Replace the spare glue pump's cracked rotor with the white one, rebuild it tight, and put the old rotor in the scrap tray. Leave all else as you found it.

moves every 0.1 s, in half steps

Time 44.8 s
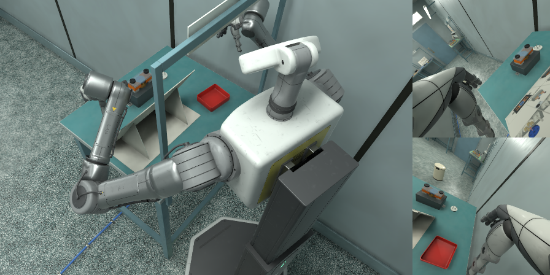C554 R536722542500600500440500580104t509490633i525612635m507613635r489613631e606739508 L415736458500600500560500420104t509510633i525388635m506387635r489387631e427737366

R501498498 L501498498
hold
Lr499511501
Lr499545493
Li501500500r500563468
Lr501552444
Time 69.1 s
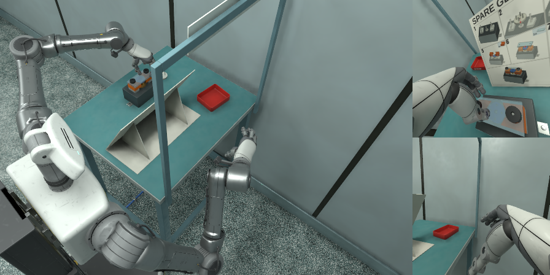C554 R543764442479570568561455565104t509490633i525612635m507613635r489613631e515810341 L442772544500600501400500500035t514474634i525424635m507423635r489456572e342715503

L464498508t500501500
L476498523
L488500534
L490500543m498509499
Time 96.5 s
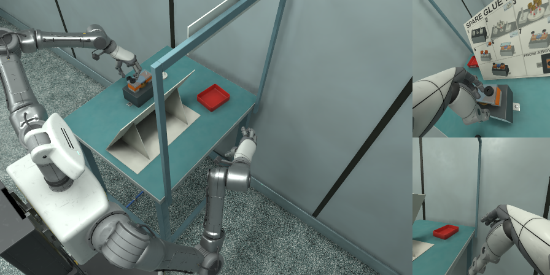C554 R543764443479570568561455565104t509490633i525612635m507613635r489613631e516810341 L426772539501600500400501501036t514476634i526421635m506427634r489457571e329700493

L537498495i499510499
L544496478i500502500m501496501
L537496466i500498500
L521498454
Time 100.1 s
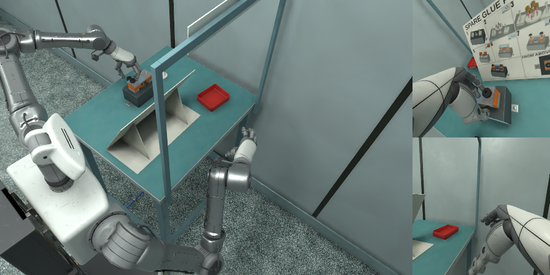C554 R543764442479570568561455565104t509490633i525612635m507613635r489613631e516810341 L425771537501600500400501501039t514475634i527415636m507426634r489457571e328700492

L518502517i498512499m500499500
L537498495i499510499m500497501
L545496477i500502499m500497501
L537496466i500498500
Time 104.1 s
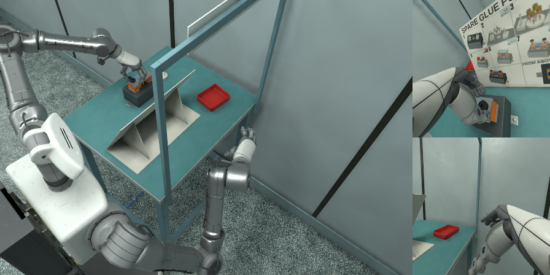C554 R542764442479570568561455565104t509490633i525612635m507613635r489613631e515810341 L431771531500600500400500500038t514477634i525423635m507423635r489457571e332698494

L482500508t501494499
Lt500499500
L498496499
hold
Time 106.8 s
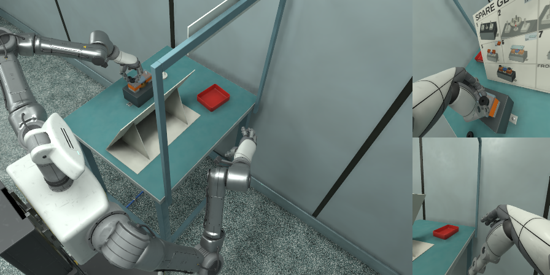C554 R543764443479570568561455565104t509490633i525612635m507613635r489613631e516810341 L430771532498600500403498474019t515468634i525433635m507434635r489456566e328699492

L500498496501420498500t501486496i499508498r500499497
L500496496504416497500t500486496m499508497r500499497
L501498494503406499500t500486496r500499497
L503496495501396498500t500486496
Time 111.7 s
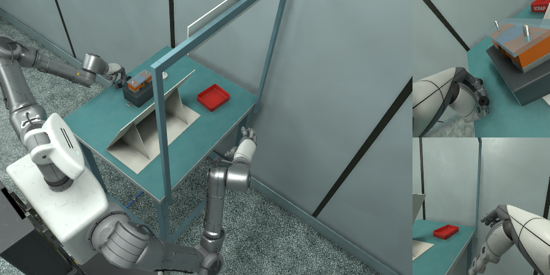C554 R543764443479570568561455565104t509490633i525612635m507613635r489613631e516810341 L407801553500600500446500416018t515469634i526434635m506435634r489453560e325707493

Lt500501500i500499500m500500499
L501496498m500499500
Li500499500
Lt500501500i500499500m500499500
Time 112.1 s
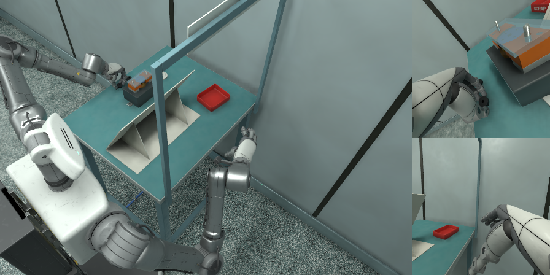C554 R543764443479570568561455565104t509490633i525612635m507613635r489613631e516810341 L407801553500600500446500416022t515471634i526432635m506434635r489453560e325707493

Lt500502500i500498500m500498500
Lt499506500i500493500m500492500r500501502
L499494497t499508500i500490500m500488500r500501505
L499478497t498510500i500488500m500486500r500501506
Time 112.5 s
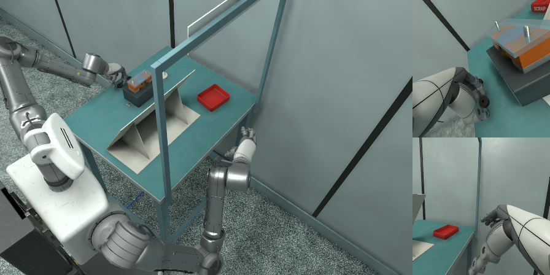C554 R543764443479570568561455565104t509490633i525612635m507613635r489613631e516810341 L407801553500600500446500416034t514476634i526425635m507426635r489454562e325707493

L500456496t498511500i500488500m500487500r500501506
L502426496t498511500i500488501m500488501r500501505
L502402496t499509500i500491501m500491501r500502504
L506392494500510500500t499504500r500501503
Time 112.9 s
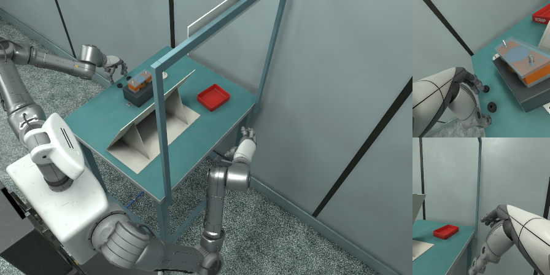C554 R543764443479570568561455565104t509490633i525612635m507613635r489613631e516810341 L407787553501600500447500415063t512489634i526410636m507410635r489456570e321704489

L516396491499526502500i500498500
L530420487501548503500
L543452480499568502500
L548474479500576500500e538478518
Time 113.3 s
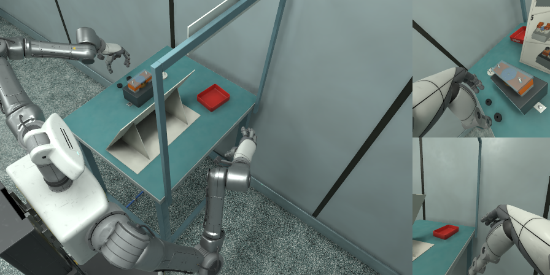C554 R543764443479570568561455565104t509490633i525612635m507613635r489613631e516810341 L413771550500600500422500437066t512490634i526408636m507408636r489456571e320701488

L550480480500578500500e548476524
L550480480500580500500
L551484478500580500500
L552484476498580499500
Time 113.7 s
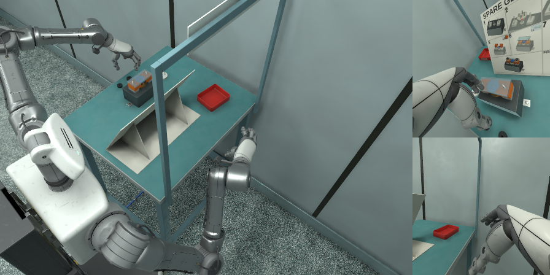C554 R543764443479570568561455565104t509490633i525612635m507613635r489613631e516810341 L423767546500600501400500491066t512490634i526408636m507408636r489456571e331697493

L552484476497580501500
L551490478499580502500
L549500477499578502500e599514540
L537524482497558501500e583518532
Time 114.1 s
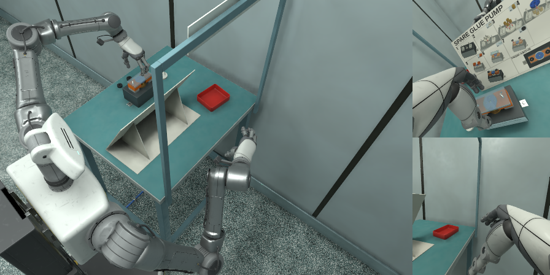C554 R543764443479570568561455565104t509490633i525612635m507613635r489613631e516810341 L434765542500600501412500548066t512490634i526408636m507408636r489456571e348699501

L522548489497534501500e555528524
L506552494499514502500e530528516
L500538496e516516509
L499520497
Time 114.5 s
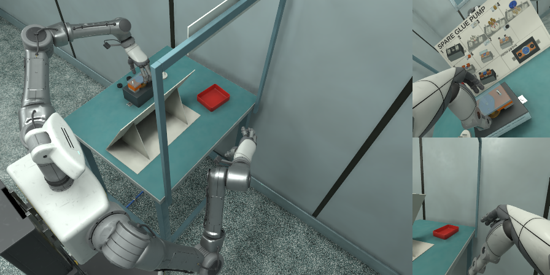C554 R543764443479570568561455565104t509490633i525612635m507613635r489613631e516810341 L437775541500600500421500561066t512490634i526408636m507408636r489456571e355704504

hold
hold
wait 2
Lt501497500i500501500m500503500
Lt501495500i500504500m500505500
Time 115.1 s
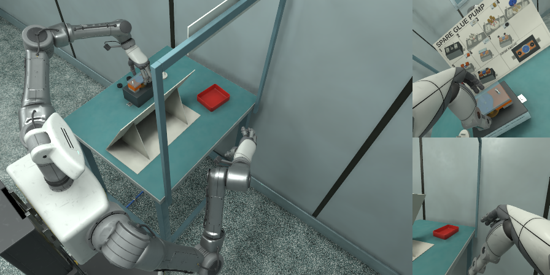C554 R543764443479570568561455565104t509490633i525612635m507613635r489613631e516810341 L437776541500600500420500561066t512490634i526408636m507408636r489456571e355704504

Lt501495500m500505500
Lt501495500i500504500m500505500
Lt501496500i500505499m500505499
Lt501496500i500505499m500506499
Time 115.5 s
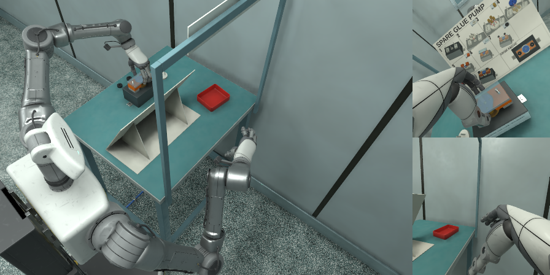C554 R543764443479570568561455565104t509490633i525612635m507613635r489613631e516810341 L437776541500600500420500560053t513484634i526414636m506415635r489456571e355704504

Lt500501500i500505500m500502500
Li500505500m501500500
Lt500497500i499500500m500501500
Lt501487499i499502500m500505499r500500498
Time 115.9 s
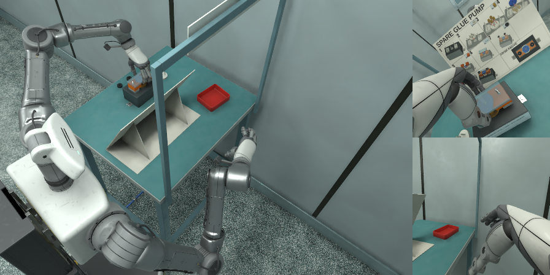C554 R543764443479570568561455565104t509490633i525612635m507613635r489613631e516810341 L437776541500600500420500560052t513486634i526418635m507416635r489456571e355704504

Lt502480497i499506499m500509498r500500497
Lt501479497i500509499m500510498r500500497
L499490497t501479496i499511498m499512497r500500497
L500472496t501479496m499512497r500500497
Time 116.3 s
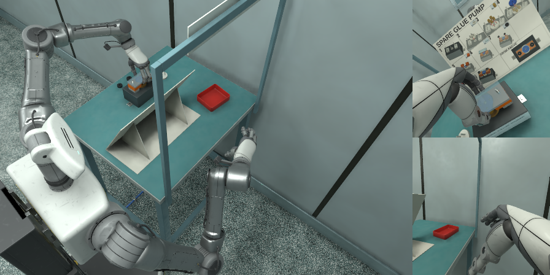C554 R543764443479570568561455565104t509490633i525612635m507613635r489613631e516810341 L437776541500600500420500560049t513482634i526417635m507417635r489456568e355704504

L496456500t501479496r500500497
L485446506t501479496r500499497
L468454521t501479496r500499497
L441484541t501479496r500499497e496504500
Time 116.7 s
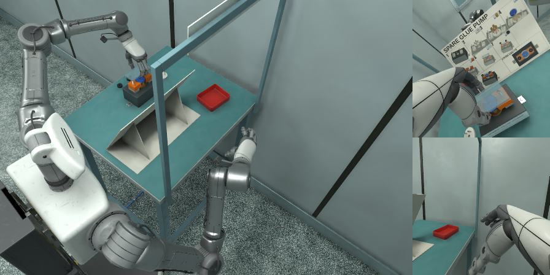C554 R543764443479570568561455565104t509490633i525612635m507613635r489613631e516810341 L435767542500600500420500560049t513482634i525417635m507417635r489456564e353702503

L421512557t501479496r500499497e498514504
L414526565t501479496e502526508
L421540557t501479496r500499499e508532511
L443566537t501479496r500499499e513538514
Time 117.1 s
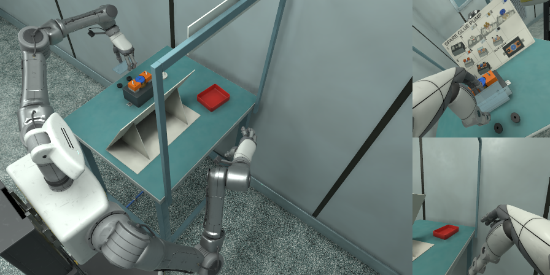C554 R543764443479570568561455565104t509490633i525612635m507613635r489613631e516810341 L419770555501600500420501560049t513482634i525417635m507417635r489455561e352706504

L468586521t501479496e517542514
L486598508t500479496e516552516
L496592500t500479496e511554513
L500568496t500479496
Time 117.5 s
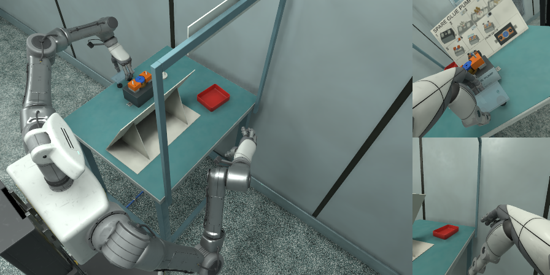C554 R543764443479570568561455565104t509490633i525612635m507613635r489613631e516810341 L412792560500600499420500561049t513482634i525417635m507417635r489454560e353716507

L500542496t500479496
L500524496t500479496
L500514496t500479496
Lt500479496
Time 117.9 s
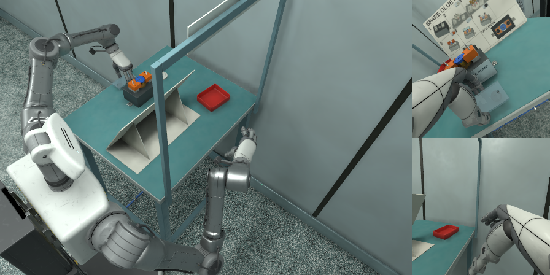C554 R543764443479570568561455565104t509490633i525612635m507613635r489613631e516810341 L412799559500600500420500560049t513482634i525417635m507417635r489454560e354720507

Lt500479496
Lt500479496
Lt500479496
Lt499479496
Lt499479496
Lt499487498i500506499m500507498
Lt500498500i500501500m500501500
Lt500501500i500499500m500499500
hold
L501498498i500499500m500499500
Lt500501500i500499500m500499500
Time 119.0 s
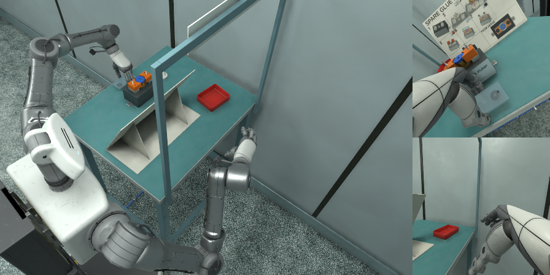C554 R543764443479570568561455565104t509490633i525612635m507613635r489613631e516810341 L412799559500600500420500560053t513485634i525416635m507416635r489454560e354720507

Lt499504500i500496500m500496500
L500496496t499508500i500493500m500492500r500502504
L500488496t499505500r500503507
L499468497i500496500m500496500r500503507
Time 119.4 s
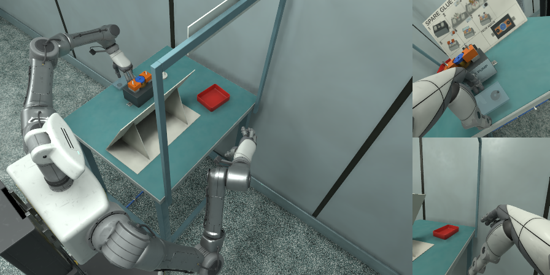C554 R543764443479570568561455565104t509490633i525612635m507613635r489613631e516810341 L413799559500600500420500560064t512490634i525410635m507410635r489455562e354719507

L499444497r500501506
L499420497r500500504e498468495
L501404494r500499503e498460492
L509398484e494458490
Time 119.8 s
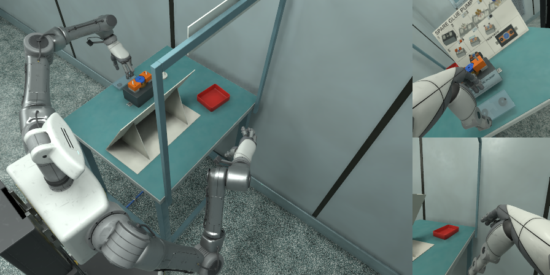C554 R543764443479570568561455565104t509490633i525612635m507613635r489613631e516810341 L413783559500600500420500560067t512491634i525408635m507408635r489457570e351712506

L519408469e489462487
L538432443e483468486
L551454423e480472487
L558466415e483478489
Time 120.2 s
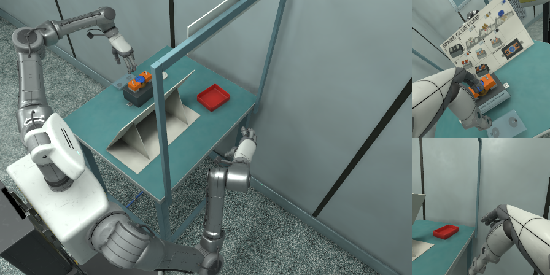C554 R543764443479570568561455565104t509490633i525612635m507613635r489613631e516810341 L418769551500600500420500560067t512491634i525408635m507408635r489456571e346704502

L557482417e490484492
L550508425e497494496
L539532442e504504502
L520550468e508514507
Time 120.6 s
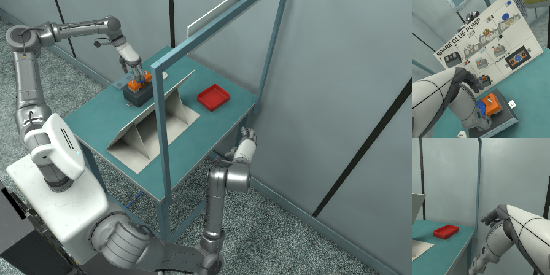C554 R543764443479570568561455565104t509490633i525612635m507613635r489613631e516810341 L429768535499600500420499560067t512491634i525408635m507408635r489456571e344702501

L506552489e509518509
L499542497e509518509
L499526497e508512507
L499510497e507506504
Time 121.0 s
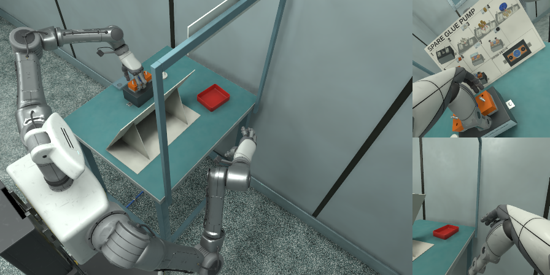C554 R543764443479570568561455565104t509490633i525612635m507613635r489613631e516810341 L431778533500600500420500560067t512491634i525408635m507408635r489456571e345705502

Le505504503
hold
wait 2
Lt500498500i500503500m500503500
Lt501495500i500505500m500505500
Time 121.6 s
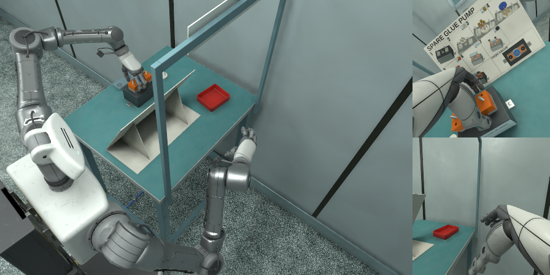C554 R543764443479570568561455565104t509490633i525612635m507613635r489613631e516810341 L431779533500600500420500560066t512491634i525409635m507408635r489456571e345705502

Li500505500m500505500
Lt501496500i500505500m500505500
Lt501496500i500505500m500505500
Lt501496500i500505500m500505500
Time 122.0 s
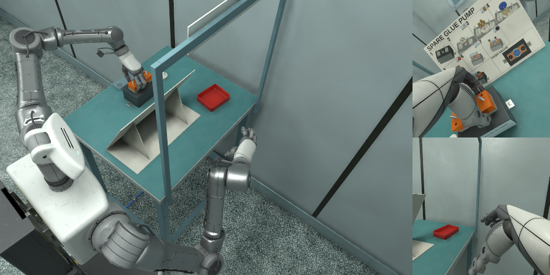C554 R543764443479570568561455565104t509490633i525612635m507613635r489613631e516810341 L431779533500600500420500560052t513484634i525416635m507416635r489456571e345705502

Lt501496500i500505500m500505500
Lt501496500i500505500m500505500
Lt501496500i500505500m500505500
Lt501496500i500505500m500505500
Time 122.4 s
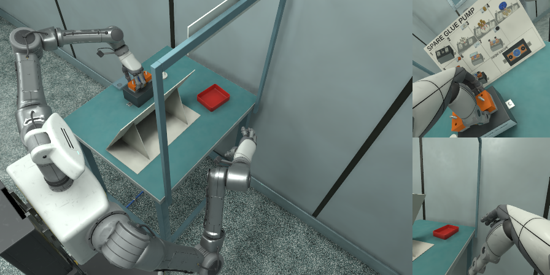C554 R543764443479570568561455565104t509490633i525612635m507613635r489613631e516810341 L431779533500600500420500560042t514480634i525422636m507422636r489456571e345705502

Lt501496500i500499500m500501500
Lt500495500i500502500m500503499
Lt501489498i499505499m500505498r500500497
Lt501483496i499509498m500509497
L500492496t501484496r500500497
L500474496t501483496i499510498m500510497r500500497
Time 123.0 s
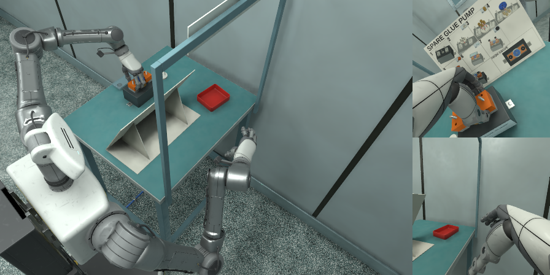C554 R543764443479570568561455565104t509490633i525612635m507613635r489613631e516810341 L431779533500600500420500560039t514478634i525423635m507422635r489456568e345705502

L499460497t501483496r500500497
L499454497t501483497r500499497
L502454496t501483497r500499497
L500452496t501483497r500499497e505482496
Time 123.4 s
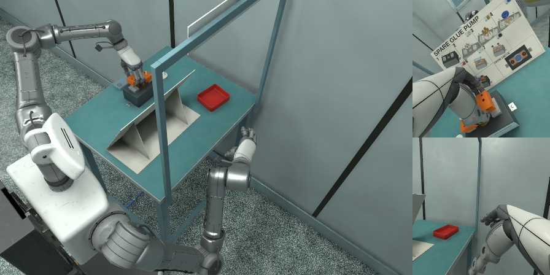C554 R543764443479570568561455565104t509490633i525612635m507613635r489613631e516810341 L431770533500600500420500560039t514478634i525423635m507423635r489455564e344703501

L491458488t501482497r500499497
L468472467t501482497
L448492444t501482496r500499498
L436512433t501482496
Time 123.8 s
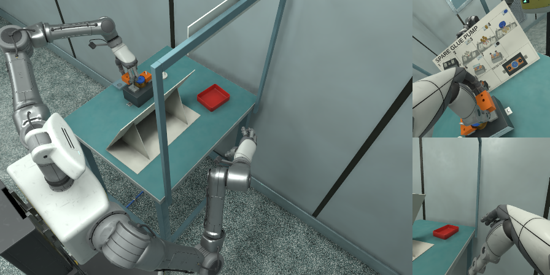C554 R543764443478570568561455565104t509490633i525612635m507613635r489613631e516810341 L425765527500600500420500560039t514478634i525424635m507423635r489454561e335700496

L436530430500502500500t501482496
L438546434t501482496
L450560445t501482496
L473580467t501482496
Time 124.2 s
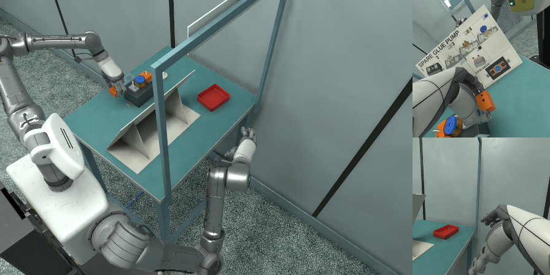C554 R543764443479570568561455565104t509490633i525612635m507613635r489613631e516810341 L412774514500600501421500561039t514478634i525423635m507423635r489454560e321702489

L491592488t501482496
L500590496t501482496e524514522
L499576497t501482496e523510520
L499554497t501482496
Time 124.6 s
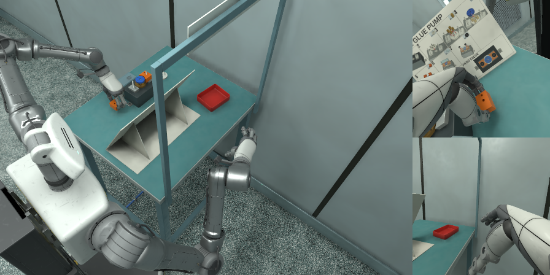C554 R543764443479570568561455565104t509490633i525612635m507613635r489613631e516810341 L411793513500600500421500561039t514478634i525423635m507423635r489454560e324705492

L497534496t501482496
L500520496t501482496
L499512497t501482496
L499506497t501482497m499509498
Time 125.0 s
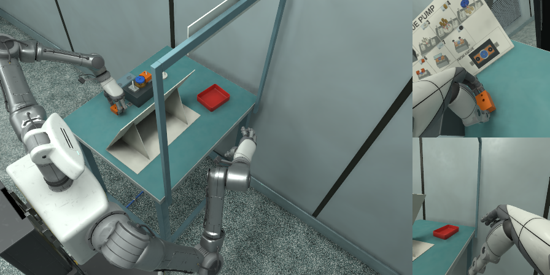C554 R543764443479570568561455565104t509490633i525612635m507613635r489613631e516810341 L410799512500600500421500561039t514478634i525423635m507423635r489454560e326707494

Lt501482497
Lt501482496i500508498
Lt501482496
Lt501482496
Lt501482496
Lt500489498i499505499m500505498
Lt500498500i500501500m500501500
Lt500501500i500499500m500499500
L501498498
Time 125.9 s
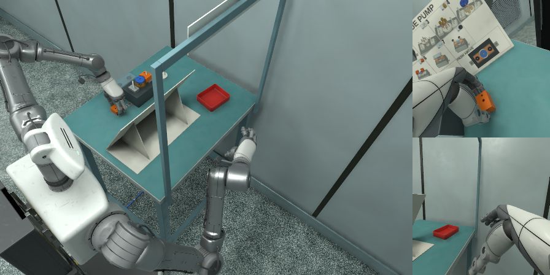C554 R543764443479570568561455565104t509490633i525612635m507613635r489613631e516810341 L410800512500600500421500561042t513480634i526422635m507422636r489454560e326707494

Li500499500m500499500
Lt500501500i500499500m500499500
Lt499504500i500496500m500496500
L500496496t499507500i500492500m500492500r500502504
L500486496t499505500m500492500r500501506
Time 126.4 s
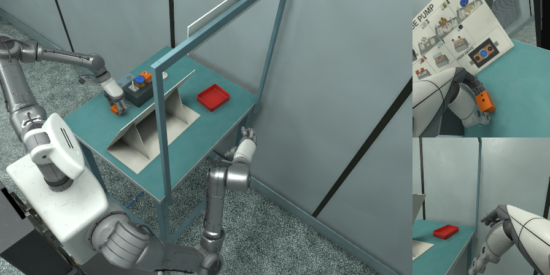C554 R543764443479570568561455565104t509490633i525612635m507613635r489613631e516810341 L410800512500600500421500561051t513484634i526418635m507417636r489454561e326707494

L499468497t500502500i500495500r500501507
L499444497r500501506
L499416497r500501505
L505398503
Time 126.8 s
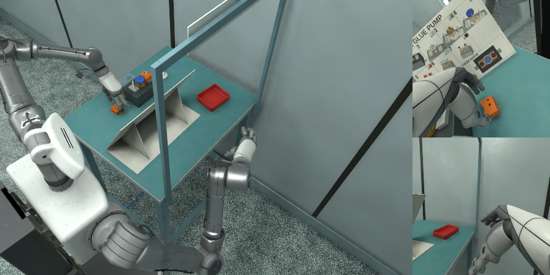C554 R543764443479570568561455565104t509490633i525612635m507613635r489613631e516810341 L410788512500600501421500561058t513486634i526413635m507412636r489456570e323704491

L513398514
L530412532
L552440556e560488535
L568464572e586490547
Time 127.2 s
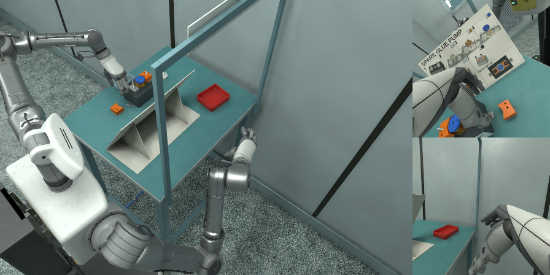C554 R543764442479570568561455565104t509490633i525612635m507613635r489613631e516810341 L417771519500600500421500561058t513486634i526413635m507412636r489456571e327702493

L573476579
L571478578
L570480580
L570488577e610510537
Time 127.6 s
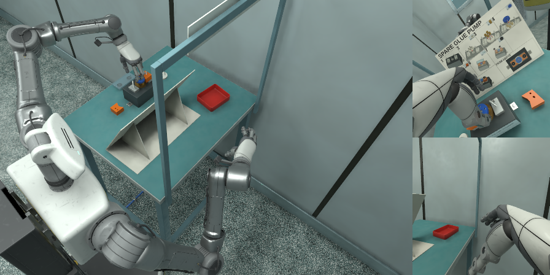C554 R543764443479570568561455565104t509490633i525612635m507613635r489613631e516810341 L432766537500600499421500561058t513486634i526413635m507412636r489456571e347702502

L564510570
L552530556
L528552529
L505556507
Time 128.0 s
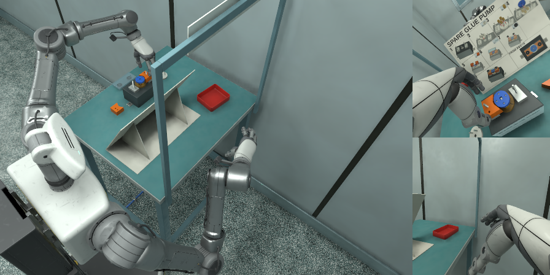C554 R543764443479570568561455565104t509490633i525612635m507613635r489613631e516810341 L443772548500600499421500561058t513486634i526413635m507412636r489456571e365707507

L496546498
L497528496
L500512496e508506502
Le509498500
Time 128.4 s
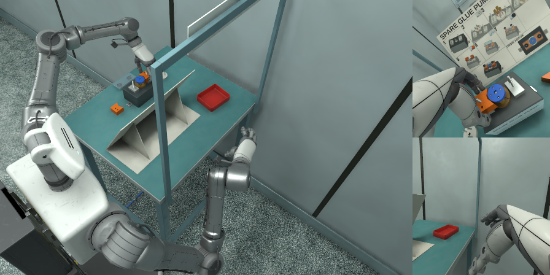C554 R543764443479570568561455565104t509490633i525612635m507613635r489613631e516810341 L443779549500600500421500561058t513486634i526413635m507412636r489456571e364710507

hold
hold
hold
Lt500497500i500503500m500503500
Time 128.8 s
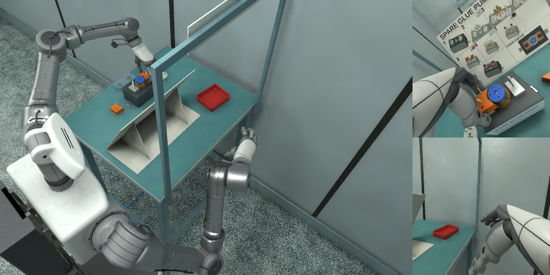C554 R543764443479570568561455565104t509490633i525612635m507613635r489613631e516810341 L443779549500600500421500561057t513486634i526413635m507412636r489456571e365710507

Lt501495500i500505500m500506499
Lt501495500i500505500
Lt501496500i500505500m500505500
Lt501496500i500505500m500504500
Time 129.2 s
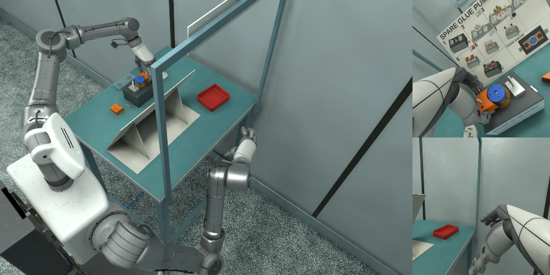C554 R543764443479570568561455565104t509490633i525612635m507613635r489613631e516810341 L443779549500600500421500561045t513480634i526419635m507419635r489456571e365710507

Lt501496500i500505500m500505500
Lt501496500i500505500m500505500
Lt500499500i499501500m500501500
Lt500492499i499503499m500502499r500500499
Lt501485497i499506499m500505498r500500497
L499492497t501482496i499508498m500507497
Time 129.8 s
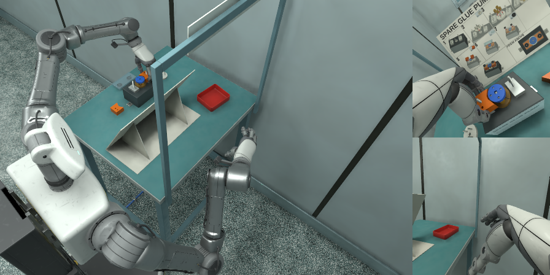C554 R543764443479570568561455565104t509490633i525612635m507613635r489613631e516810341 L443779549500600500421500561040t514478634i526422635m507422635r489456570e365710507

L499474497t501483497m499508498r500500497
L499456497t501483496i499510498m499509497r500500497
L500450496t501483496m499509498r500500497
L500448496t501483496m500509498r500499497
